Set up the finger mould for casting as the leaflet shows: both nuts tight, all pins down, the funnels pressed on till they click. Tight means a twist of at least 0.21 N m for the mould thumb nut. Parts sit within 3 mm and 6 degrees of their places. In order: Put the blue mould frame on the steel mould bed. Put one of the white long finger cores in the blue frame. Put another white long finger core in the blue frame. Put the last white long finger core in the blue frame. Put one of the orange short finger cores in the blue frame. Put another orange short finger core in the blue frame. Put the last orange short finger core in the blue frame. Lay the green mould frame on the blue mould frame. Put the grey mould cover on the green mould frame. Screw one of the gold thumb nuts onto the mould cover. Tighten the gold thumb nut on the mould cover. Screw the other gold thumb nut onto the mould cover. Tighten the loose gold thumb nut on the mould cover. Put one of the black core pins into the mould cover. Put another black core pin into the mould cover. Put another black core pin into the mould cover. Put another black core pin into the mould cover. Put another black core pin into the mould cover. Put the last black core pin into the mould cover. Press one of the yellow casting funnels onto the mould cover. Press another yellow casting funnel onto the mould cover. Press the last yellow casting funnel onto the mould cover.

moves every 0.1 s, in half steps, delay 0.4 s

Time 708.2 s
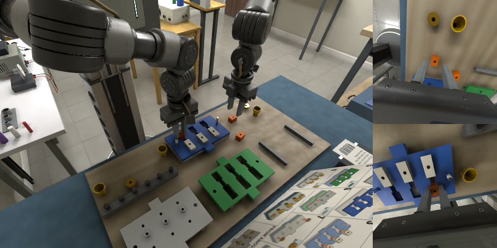C545 R494629363500600500418500443019e455531327 L544625387500600500556500417035e565530438

L499532498
L500520500
R500502500500498500515 L500512500500500500465
R500502500500498500509
hold
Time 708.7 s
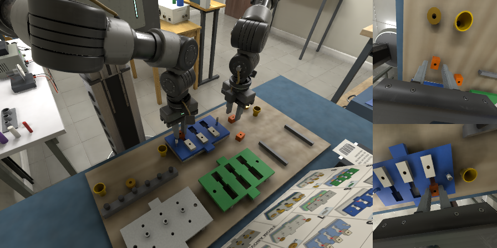C545 R494629363500600500418500443019e455531327 L543631387500600501557500418035e565533436

hold
hold
hold
R499496503
R498486501 L500492500
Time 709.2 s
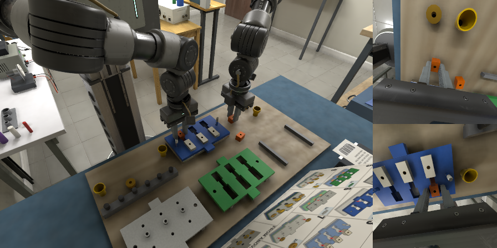C545 R494630363500600500418500442028e455531327 L543633387500600501557500418019e565536436

R500472500 L500482500
R499450498 L500466500
R498434497 L496454500500504500500
R494442483 L484436496500522500500
R488462461500502500516 L470426490500546500500e490440492
R478482429 L455434483500570500500e478438476
R472492404 L445454479500586500500
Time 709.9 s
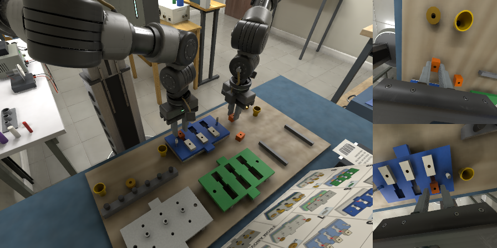C545 R494625363500600500418500443028e455528326 L543630387500600500557500418019e565534436

R469500390 L438474479501594502500
R468502386e436492452 L438484479501596502500
R467506391 L441498480500594500500
R468508393 L441508480500594500500
R468512393 L439520481500594500500
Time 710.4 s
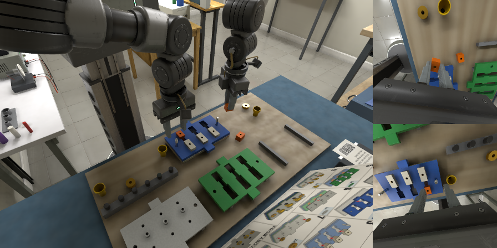C545 R491616352500600500418500443044e446521319 L536616385500600500519500402019e562522433

R470518392 L442532481500590500500e466510452
R472522400500502500500 L456542485500570500500e474518462
R475526412 L471546492498546501500e480526470
R482524439 L488536496498522501500
R490522464 L497524499
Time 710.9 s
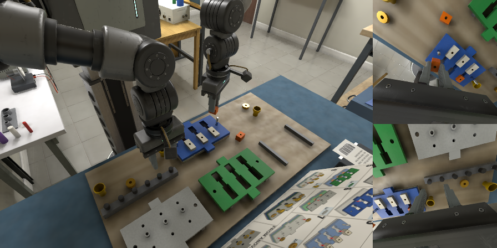C545 R483618325500600500418500443044e431521309 L521615380500600500443500418019e554519423

R495516484 L500512500
R499512494 L501506502
hold
R500502500
hold
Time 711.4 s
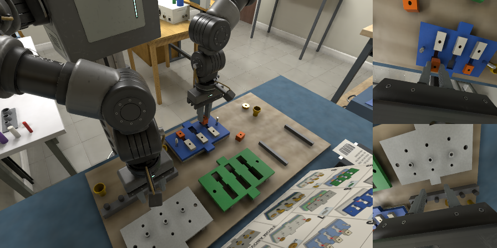C545 R478623307500600501417500444044e424525304 L515624377500600500417500444019e550524416

hold
L498502501
L499504503500502500500
L499506503
L499508503500502500500
L500508500
L500508500
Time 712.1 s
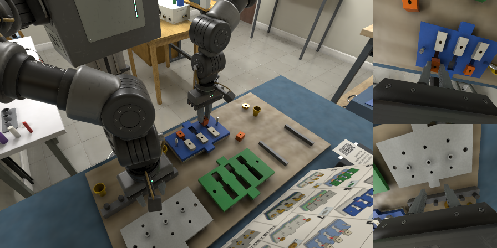C545 R478625306500600500417500444044e424526304 L515625377500600500418500443019e550525416

L500508500
L498510501
L500512500
L500512500
L500508500
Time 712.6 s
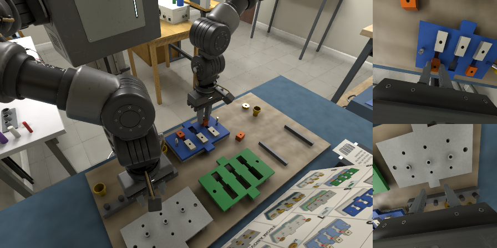C545 R478625306500600500417500444044e424526304 L515627378500600500417500444019e550526416

L500504500
hold
hold
L500502500500500500514
L500502500500500500509
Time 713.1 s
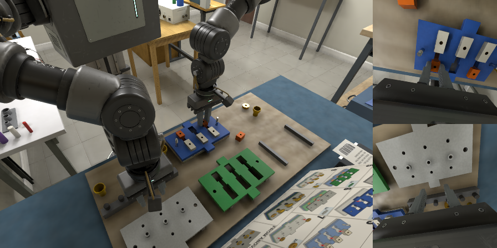C545 R478625306500600500417500444044e424526304 L515629378500600500417500444019e550528416

hold
hold
L500494500
L498482501
L498464501
L500444500
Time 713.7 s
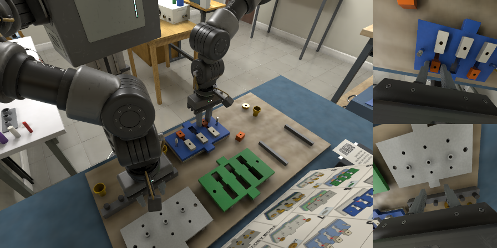C545 R478625306500600500417500444044e424526304 L515630378500600500417500444028e550528416

L506436499500508500500
L519452493500524500500
L537474487502544499507
L556492477502566499500e505478511
L568498473500582500500e500480507
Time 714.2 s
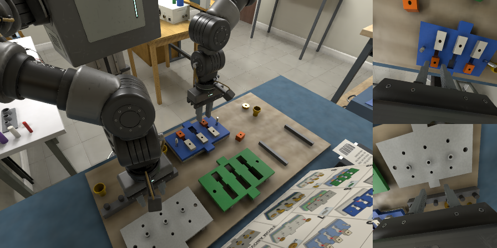C545 R478625306500600500417500444044e424526304 L515622378500600500417500445028e550524417

L573504470500590500500
L573506470500592500500
L575510469500594500500
L573516470500590500500e500512496
L566522474500580500500e501522495
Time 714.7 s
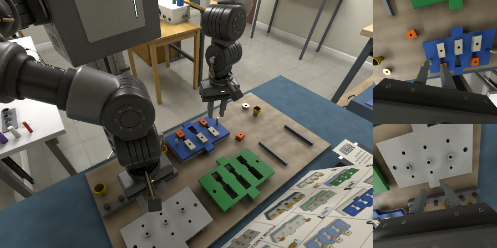C545 R478625306500600500417500444044e424526304 L526617373500600500401500489031e551517419

L553524480500566500500e504530495
L534524486500544500500e506530499
L517522494499524498500
L506516499
L502508499
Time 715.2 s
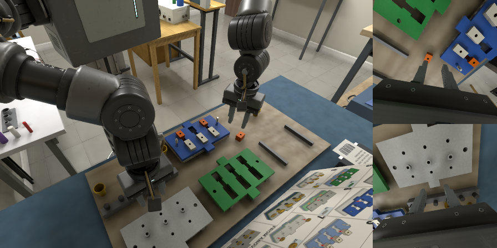C545 R478625306500600500417500444044e424526304 L543621366500600501418499557035e551518418

hold
hold
hold
L501518502
L501536502
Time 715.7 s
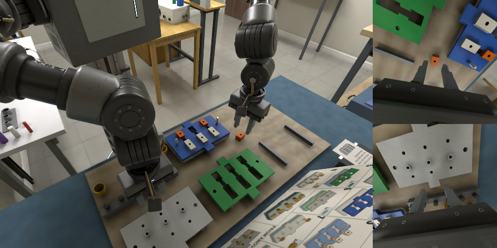C545 R478625306500600500417500444044e424526304 L546625365500600500428500569035e551523418

L501542502
L500532500
L500520500
L498512501498500501465e504516502
Le506510506
hold
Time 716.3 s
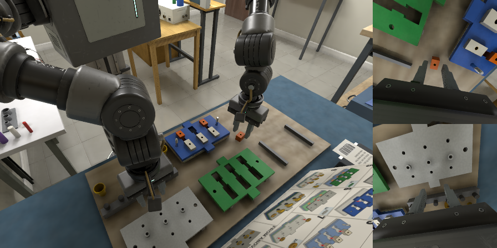C545 R478625306500600500417500444044e424526304 L547631365500600500428500569035e551527417

hold
L500498500
L500492500
L500482500
L501468502
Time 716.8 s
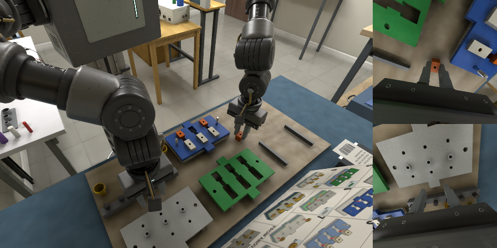C545 R478625306500600500417500444044e424526304 L546633365500600500428500569019e552530417

L497456502500498500500
L476452503500478500500
L449456505503456501500
L422466510503430501500
L404476511500412500500
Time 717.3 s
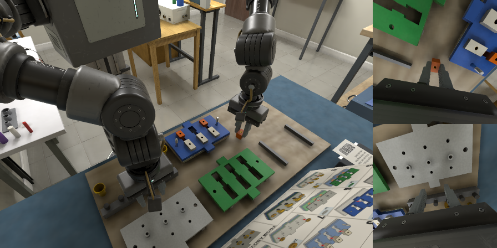C545 R478625306500600500417500444044e424526304 L547629365500600500428500569019e552528418

L394488515500402500500
L393494513500400500500
L395502512501402502500e473516467
L398506513501404502500e462504460
L413512511501418502500e464506463
